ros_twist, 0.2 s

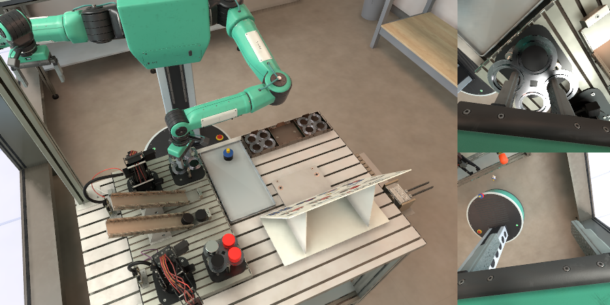R 295 -449 1169, -1 -1 -100, 0 -100 1, 110. L 532 -25 897, -1 0 -100, 78 -62 -1, 45. Base. Camera 1331 -14 1926, -61 12 -78, 21 98 -1

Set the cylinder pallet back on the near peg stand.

right_twist: {linear: {x: 0.000, y: 0.000, z: 0.000}, angular: {x: 0.00, y: 0.00, z: 0.00}}
right_gripper: {position: 0.110}
left_twist: {linear: {x: 0.002, y: -0.001, z: 0.000}, angular: {x: 0.00, y: 0.00, z: -0.05}}
left_gripper: {position: 0.057}
cmd_vel: {linear: {x: 0.000, y: 0.000}, angular: {z: 0.00}}
